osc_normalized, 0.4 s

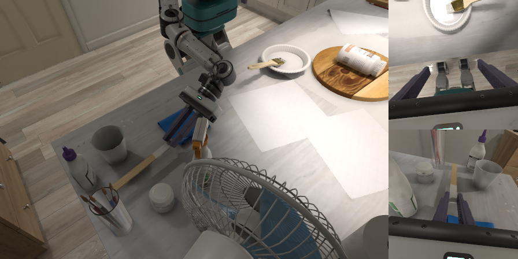R 630 -653 55, 8 -88 -47, -100 -9 0, 21. L 370 -40 222, 0 0 -100, 0 -100 0, 128. Camera 1054 -862 658, -52 37 -77, 61 79 -4

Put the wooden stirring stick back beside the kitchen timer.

[0.018, -0.128, -0.201, -0.020, 0.001, 0.005, 0.99, 0.000, 0.000, 0.000, 0.000, 0.000, 0.000, -1.00]
